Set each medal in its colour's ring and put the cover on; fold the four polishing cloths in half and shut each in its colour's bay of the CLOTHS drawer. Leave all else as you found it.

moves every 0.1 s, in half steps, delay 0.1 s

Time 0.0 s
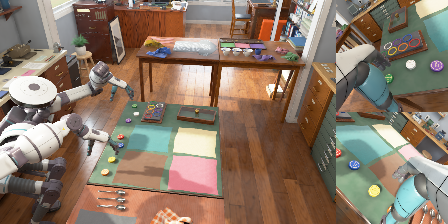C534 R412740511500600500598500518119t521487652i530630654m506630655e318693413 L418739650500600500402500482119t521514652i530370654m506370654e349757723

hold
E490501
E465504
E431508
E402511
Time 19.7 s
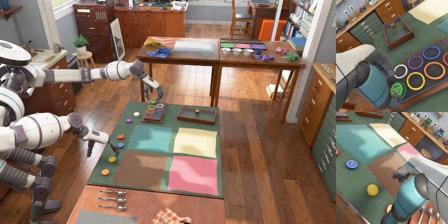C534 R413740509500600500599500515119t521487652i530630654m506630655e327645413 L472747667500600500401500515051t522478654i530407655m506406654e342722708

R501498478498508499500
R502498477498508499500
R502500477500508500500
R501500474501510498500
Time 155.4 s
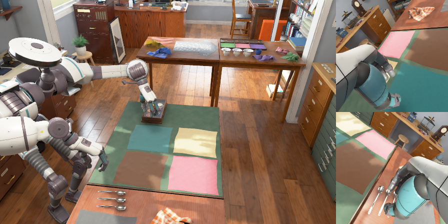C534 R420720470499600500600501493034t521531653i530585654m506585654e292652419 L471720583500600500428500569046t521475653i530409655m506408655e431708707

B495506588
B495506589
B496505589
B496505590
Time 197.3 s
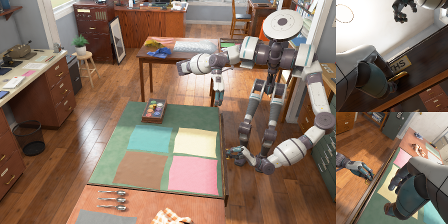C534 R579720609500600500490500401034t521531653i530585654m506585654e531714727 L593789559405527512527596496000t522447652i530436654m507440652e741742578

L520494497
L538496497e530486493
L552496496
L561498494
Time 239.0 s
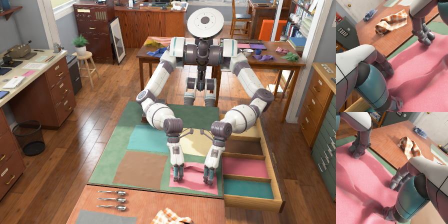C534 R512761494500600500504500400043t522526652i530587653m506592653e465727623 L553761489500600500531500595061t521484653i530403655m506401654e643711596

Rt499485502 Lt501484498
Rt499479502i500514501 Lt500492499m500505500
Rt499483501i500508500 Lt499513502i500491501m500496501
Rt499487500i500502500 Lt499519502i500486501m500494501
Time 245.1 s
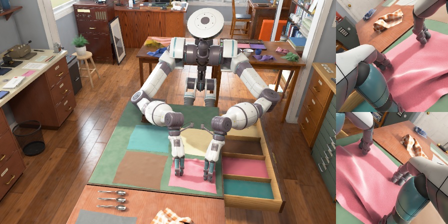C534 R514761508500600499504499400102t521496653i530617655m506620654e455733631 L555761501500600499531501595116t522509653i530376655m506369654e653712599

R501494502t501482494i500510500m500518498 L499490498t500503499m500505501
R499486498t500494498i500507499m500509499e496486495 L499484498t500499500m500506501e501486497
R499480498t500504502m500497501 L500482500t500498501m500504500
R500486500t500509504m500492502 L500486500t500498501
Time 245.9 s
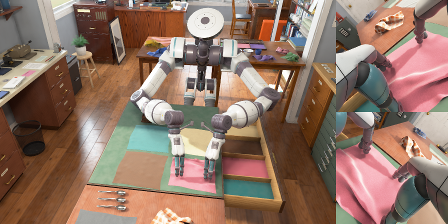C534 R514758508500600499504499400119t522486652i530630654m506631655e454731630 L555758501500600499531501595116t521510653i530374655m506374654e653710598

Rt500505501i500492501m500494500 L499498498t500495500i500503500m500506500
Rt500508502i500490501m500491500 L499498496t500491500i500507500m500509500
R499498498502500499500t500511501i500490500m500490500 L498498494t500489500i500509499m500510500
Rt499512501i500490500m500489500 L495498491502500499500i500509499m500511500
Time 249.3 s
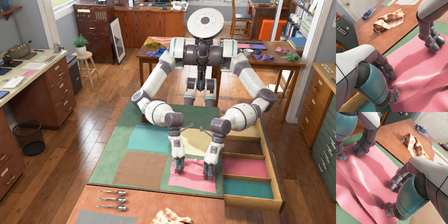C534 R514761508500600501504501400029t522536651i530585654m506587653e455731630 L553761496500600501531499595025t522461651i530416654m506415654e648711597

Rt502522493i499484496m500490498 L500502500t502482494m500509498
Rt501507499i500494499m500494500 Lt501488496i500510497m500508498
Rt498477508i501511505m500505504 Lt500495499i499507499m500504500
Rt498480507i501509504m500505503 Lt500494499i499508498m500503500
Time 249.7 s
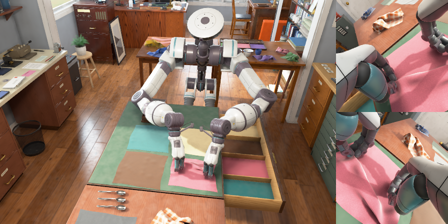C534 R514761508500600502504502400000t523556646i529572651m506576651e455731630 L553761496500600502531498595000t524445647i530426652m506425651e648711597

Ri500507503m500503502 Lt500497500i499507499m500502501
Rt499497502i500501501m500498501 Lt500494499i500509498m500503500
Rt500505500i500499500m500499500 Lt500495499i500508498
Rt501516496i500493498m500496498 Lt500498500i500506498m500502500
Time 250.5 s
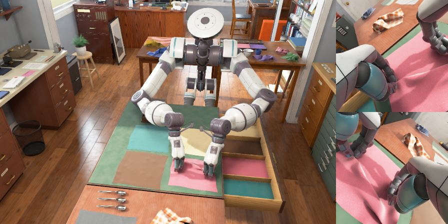C534 R514761508500600502504502400002t522550651i530571653m506575653e455731630 L553761496500600501531498595000t523446649i530429653m506428653e648711597

Rt502515495i500491497m500495498 Lt500496499
Rt503529488i499482492m501490496 Lt501487495i500511496m501505498
Rt503529487i499481492m501489496 Lt503476489i499518492m501509496
Rt503522490
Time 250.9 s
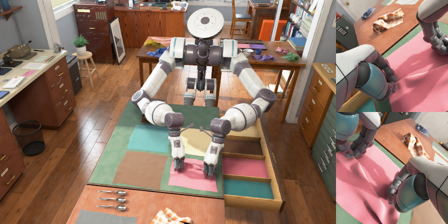C534 R514761508500600502504502400000t522556649i529568652m506568651e455731630 L553761496500600501531498595000t523446650i530430653m506429653e648711597

Rt500488504i501503502m499504503 Li499518493m500508497
Rt501497501i501500500m499503502 Lt503478490i500518493
Rt502508497i500492497m500499500 Lt503480492i500517494
Rt500497502i500501501m500500501 Lt504475488i500520491m501509496
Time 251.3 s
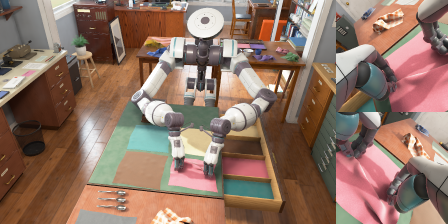C534 R514761508500600502504502400000t521552651i530569653m506569653e455731630 L553761496500600501531499595000t522446650i530430653m506430653e648711597

Rt500496503i500501502m500498502 Lt504474487i499521491m501510496
Rt500496503i500500501 Lt504473487
Rt500501502i500497501m500496501 Li499521491
Rt500503500i500496500m500495500
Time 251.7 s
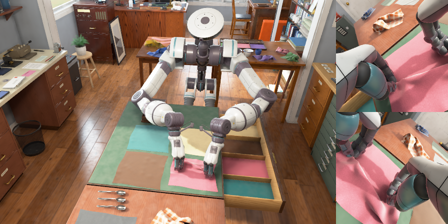C534 R514761508500600502504502400000t521550653i530569654m506568655e455731630 L553760496500600501531499595000t522443649i527433652m506431653e648711597

Rt500505500i500495500m500494500 Lm500510495
Rt500506499i500494499m500495499 Li499520491
Ri500494499 Lt503475487
Rt502515494i500489496m500495497 Lm501509496
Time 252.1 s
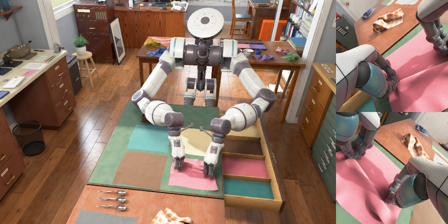C534 R514760508500600502504502400000t521551654i530566655m506562655e455731630 L553761497500600502531498595000t523442649i534433653m505433652e648711597

Rt503529487i499480491m501490495 Li494518492
Rt505540480i498474487m501487493
hold
R499500498 L502500499i497520490
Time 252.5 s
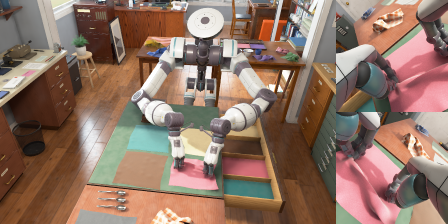C534 R514761508500600502504502400000t520555652i532564655m504557653e455731630 L553761496500600502531498595000t523442649i532432654m506434652e648711597

R499494498t506535482m503492495 L502494499t503475487i497521490
R499488498 L502488499
R502482499 L500482500i495519491m501508496
R500480500m499490494 L500480500i502523490e504484499
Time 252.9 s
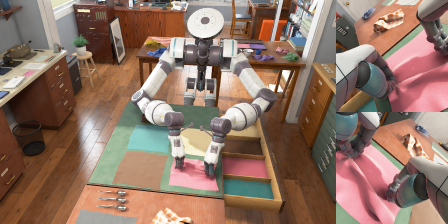C534 R514759508500600502504502400000t522555653i531565655m508558653e456731629 L553759496500600502531498595000t522442649i526431654m505434652e648711597

R500478500t499497500i499499499m497505501 L498478501
R500482500t500496501m498506502 L500482500
Rm500506502
Rt502511496i498489496m500500499
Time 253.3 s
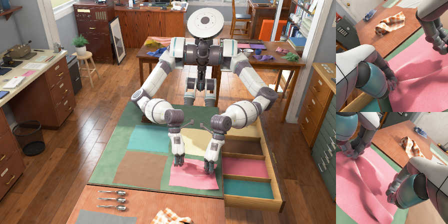C534 R514755508500600502504502400000t521553653i531566655m506561654e455729629 L553755497500600501531499595000t522442649i529431654m506434652e648708596

Rt503516493i499487495m501496497
Rt503518493i499487495
Rt504519492i499486494m501495497
Rt505527488i498480491m500492496
Rm500492496
hold
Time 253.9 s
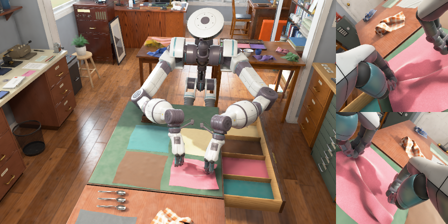C534 R514755508500600502504502400000t520554652i530564655m506562653e455729629 L553755496500600501531498595000t522442649i529431654m506434652e648708596

Rt504520492i498485494m501495498
Rt504519493i498486494
Rt504518493i499486494m501496498
Rt504513495i500489495m500497498
Rt503512496i500490496m500497499
Rt504515494i499488495m500496498
Rt504519492i499486494m501495497
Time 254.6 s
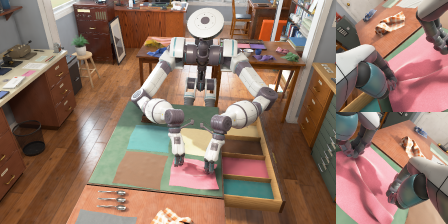C534 R514755508500600502504502400000t520554652i529565655m506562653e456729629 L553756496500600502531498595000t522442649i529431654m506434652e648708596

Rt504516494i499488495m501496498
Rt504518493i499486494m501495498
Rt504521491i499484493m500494497
Rt504520492i500484494m500494497
R501498502t504511496i500493497m500502499
R501498504t502484502i501517502m499518502
R500496506498500501500t502466503i501539501m498540502
R500496506t503460502i500541500m499536502
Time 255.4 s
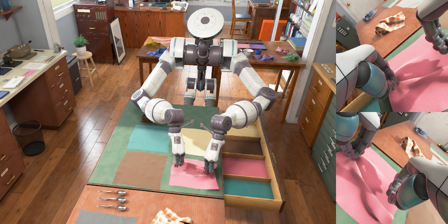C534 R514755508500600502504502400002t520550653i530572656m505572654e455729629 L553756496500600502531498595000t522442649i529431654m506434652e648708596

R501496508497498499500t500465499i500527498m501522499
R501494510497498499500i499511498m502513498
R500496513
R502496512
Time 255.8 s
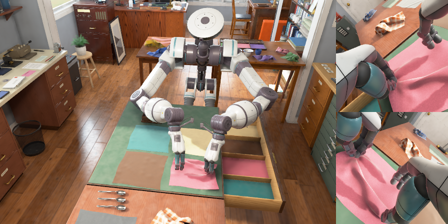C534 R514754510500600500505500400076t521509653i530607655m506605654e454730630 L553756496500600502531498595000t522442649i529431654m506434652e648708596

R502500512
R501500510
R503502508
R503502508
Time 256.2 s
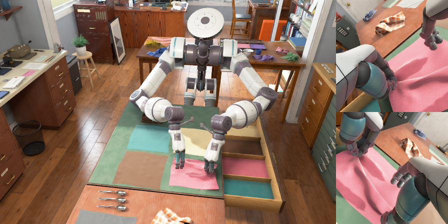C534 R514754512500600500505500400080t521508653i530608654m506609654e452730631 L553756496500600502531498595000t522442649i529431654m506434652e648708596

hold
R499502503
hold
hold
hold
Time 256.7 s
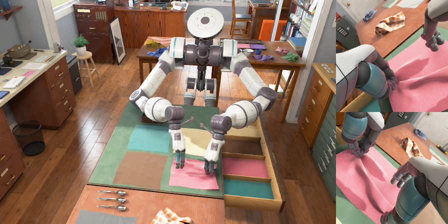C534 R515754513500600500505500400080t521508653i530608654m506609654e452731632 L553756496500600502531498595000t522442649i529431654m506434652e648708596

R501508502
R501518502
R501524502e496506506
R499522498
R497518499
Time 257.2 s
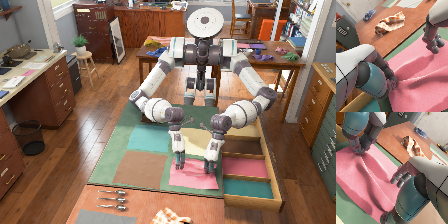C534 R515757514500600500505500400080t521508653i530608654m506609654e452732633 L553756496500600502531498595000t522442649i529431654m506434652e648708596

R500514500
R500510500
R500508500
hold
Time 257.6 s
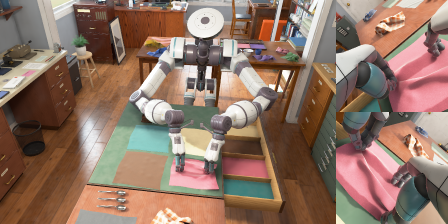C534 R515760513500600500505500400080t521508653i530608654m506609654e452733633 L553756496500600501531498595000t522442649i529431654m506434652e648708596

Ri500501500
Rt500497500i500503500m500503501
hold
Rt501497500i500503500m500504501
R500504500i500501500
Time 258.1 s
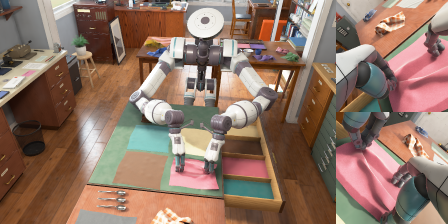C534 R515761513500600500505500400084t521506653i530610654m506609654e452733633 L553755497500600501531498595000t522442649i529431654m506434652e648708596

R500504500500500500500t501500500
Rt500499500m500504500
Rt500498500i500502500m500507500
R501504497t500497500m500507500
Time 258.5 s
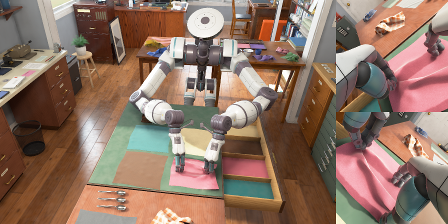C534 R515761514500600499505499400086t522505653i530611654m506610655e451734634 L553755497500600501531498595000t522442649i529431654m506434652e648708596

Ri500502500m500506500
Rt500497500
hold
Rt500497500i500501500
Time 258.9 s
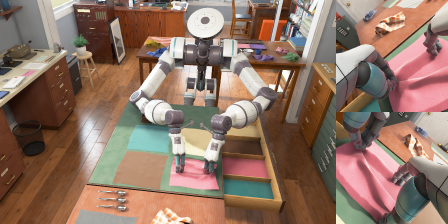C534 R515761513500600499505499400091t521503653i530613655m506616654e452734633 L553755497500600501531498595000t522442649i529431654m506434652e648708596

Rt500495500i500503500m500505500
hold
hold
Rt500497500i500502500m500504500
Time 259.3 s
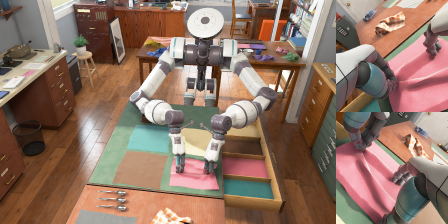C534 R515761513500600499505499400098t521499653i530616655m506618654e452734633 L553755497500600501531498595000t522442649i529431654m506434652e648708596

R501502497t500496500i500503500m500505501
R501502496
Rt500495500i500504500m500506500
R499504496t500498500
Rt500498500i500505500m499508499
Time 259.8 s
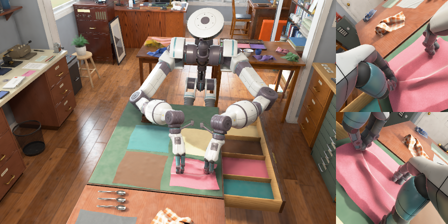C534 R515761513500600499505499400107t521493653i530620655m506622655e452734633 L553755497500600501531498595000t522442649i529431654m506434652e648708596

R499504496m499507500
hold
Rt500499500i500502500m500504500
R499504498t500497500i500503500m500505500
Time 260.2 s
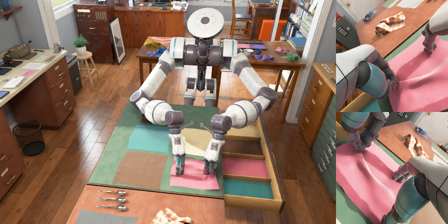C534 R515761512500600499505499400115t521491653i530625655m505628654e452733633 L553755497500600501531498595000t522442649i529431654m506434652e648708596

R499504496t500497499m500504500
Rt500497499
Rt500497499i500501499m500503499
R499502498i500502499m500504499
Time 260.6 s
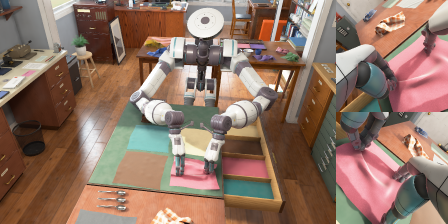C534 R515761512500600499505499400119t522488652i530628654m505631655e452733633 L553755497500600501531498595000t522442649i529431654m506434652e648708596

R499502496t500499500
hold
Rm501500500
Rm501500501
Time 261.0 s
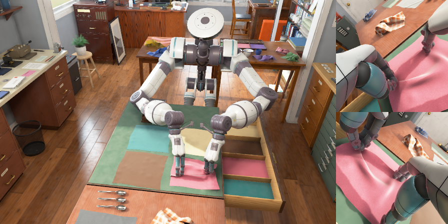C534 R514761512500600499505499400119t522486652i530629653m506633654e452733633 L553756496500600501531498595000t522442649i529431654m506434652e648708596

Rm501499501
Rm500498501
hold
Rm500498500
Rm500497500
hold
Rm500497500
R500496500m500497501
R501490502m500497501
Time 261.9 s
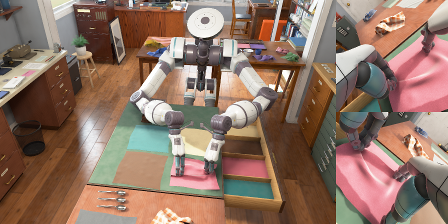C534 R514761512500600499505499400119t521486652i530629653m506632654e452733633 L553756496500600501531498595000t522442649i529431654m506434652e648708596

R501486502
R500484500m500501500
hold
R500496500
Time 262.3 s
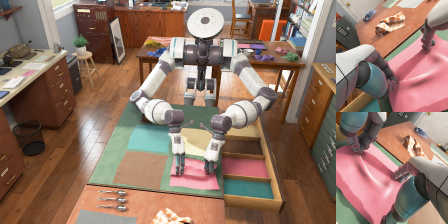C534 R514758512500600499505499400119t522486652i530629653m506630655e452732632 L553756496500600501531498595000t522442649i529431654m506434652e648708596

hold
hold
R499492496t500502500i500494501m500498499
R499484492t500505501i500491501m500495499
R497478486t500508501i500488501m500492500
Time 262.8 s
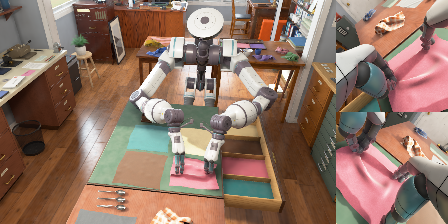C534 R514757511500600499505499400119t522488652i530626654m506629654e452732632 L553756496500600502531498595000t522442649i529431654m506434652e648708596

R496478478t500509501i500489500m500490500
R494482464t500510500i500495500m500489500
R494490453t500511500i500495500m500489500
R495498451t500505500i500496500m500499500
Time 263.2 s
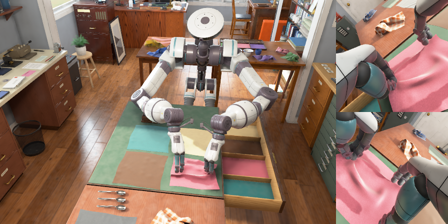C534 R513753505500600500505500400096t522499653i530614654m506617654e455729629 L553755497501600501531498595000t522442649i529431654m506434652e648708596

R499500456t500517501i500486500m500495500e525478476
R498500465t500502500i500499500m500497500
R499500473t500509500i500496500m500495500
R497500480t500494499i500506500m500499500
